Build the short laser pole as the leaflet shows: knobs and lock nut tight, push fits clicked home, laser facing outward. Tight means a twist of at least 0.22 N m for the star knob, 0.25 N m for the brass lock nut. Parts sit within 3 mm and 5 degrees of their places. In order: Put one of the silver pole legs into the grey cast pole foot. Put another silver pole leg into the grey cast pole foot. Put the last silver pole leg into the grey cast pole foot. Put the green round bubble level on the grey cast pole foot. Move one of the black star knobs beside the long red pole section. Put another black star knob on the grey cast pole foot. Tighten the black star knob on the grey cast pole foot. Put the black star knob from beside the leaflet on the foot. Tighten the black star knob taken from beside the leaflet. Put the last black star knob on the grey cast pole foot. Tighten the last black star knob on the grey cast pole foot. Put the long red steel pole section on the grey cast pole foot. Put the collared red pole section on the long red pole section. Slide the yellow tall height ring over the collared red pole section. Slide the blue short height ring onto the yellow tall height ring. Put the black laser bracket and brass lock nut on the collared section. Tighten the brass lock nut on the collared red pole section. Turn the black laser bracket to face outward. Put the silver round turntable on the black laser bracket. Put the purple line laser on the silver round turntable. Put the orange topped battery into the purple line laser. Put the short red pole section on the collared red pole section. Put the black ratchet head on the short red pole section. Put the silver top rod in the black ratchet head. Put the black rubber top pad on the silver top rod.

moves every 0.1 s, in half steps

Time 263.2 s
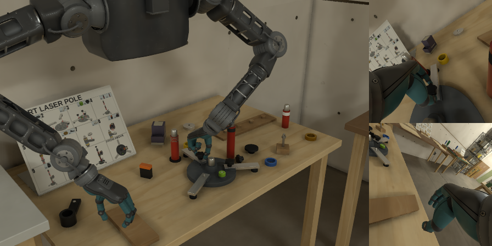C526 R449670469500600500599500484048t515515624i521578626m504578625r488579621e358562478 L510688584500600500580500440016t513476624i518435625m507456570r490458561e578596624

Lt495484498i505514497
Lt496483498i503515496
Lt498483498i501515496
Lt501483498i499514496
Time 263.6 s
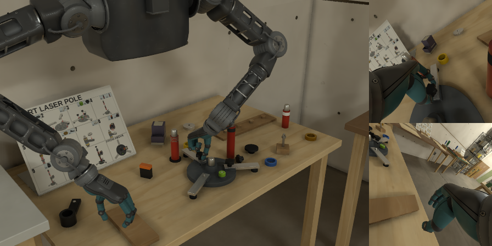C526 R449670469500600500599500484048t515515624i521578626m504578625r488579621e358562478 L510688584500600500580500440010t502472624i528439625m507456570r490458561e578596624

Lt496496500i503502500
Lt496500500i504499500
Lt496501500i503497500
Lt501504500i500495500
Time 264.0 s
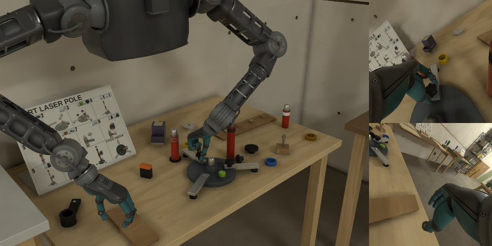C526 R449670469500600500599500484048t515515624i521578626m504578625r488579621e358562478 L510688584500600500580500440008t497471624i533439625m507456570r490458561e578596624

Lt509508500i492492500
Lt517509500i485492500
Lt517506500i484494500
Lt512499499i490501499
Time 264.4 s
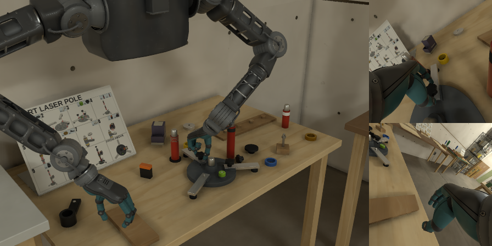C526 R449670469500600500599500484048t515515624i521578626m504578625r488579621e358562478 L510688584500600500580500440022t512480624i519430625m507456570r490458561e578596624

Lt505492499i497508499
Lt502487498i501514498
Lt498487498i502514498
Li502513497
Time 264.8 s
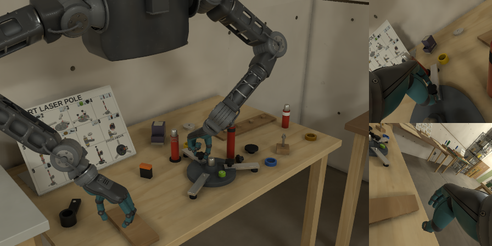C526 R449670469500600500599500484048t515515624i521578626m504578625r488579621e358562478 L510688584500600500580500440017t517477624i515434625m507456570r490458561e578596624

Lt496487497i503513496
Lt496487497i504513496
Lt495485497i505513496
Lt495484497i505514496
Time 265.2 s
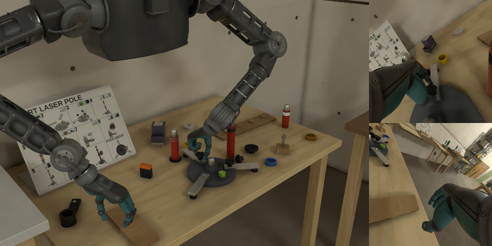C526 R449670469500600500599500484048t515515624i521578626m504578625r488579621e358562478 L510688584500600500580500440016t511476624i519435625m507456570r490458561e578596624

Lt496483498i505515497
Lt498483498i504515497
Lt500483498i501515496
Lt496495500i504503500
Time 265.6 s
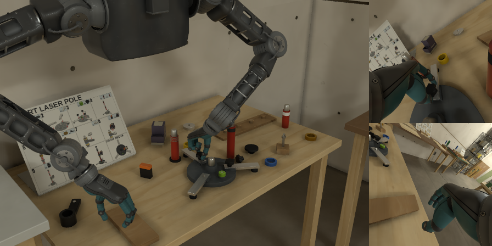C526 R449670469500600500599500484048t515515624i521578626m504578625r488579621e358562478 L510688584500600500580500440009t502471624i529440625m507456570r490458561e578596624

L498502501t496498500i504500500
Lt495500500i503498500
Lt498502499i501496499
Lt506506500i495493500
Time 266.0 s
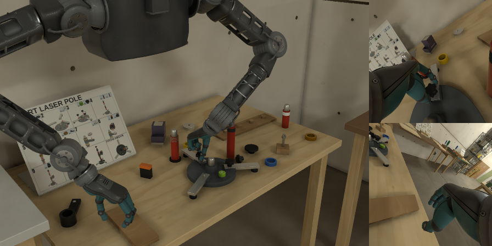C526 R449670469500600500599500484048t515515624i521578626m504578625r488579621e358562478 L510688584500600500580500440009t496471624i533439625m507456570r490458561e578596624

Lt514509500i487491500
Lt518508500i483493500
Lt514503500i487498500
Lt509495499i495505499
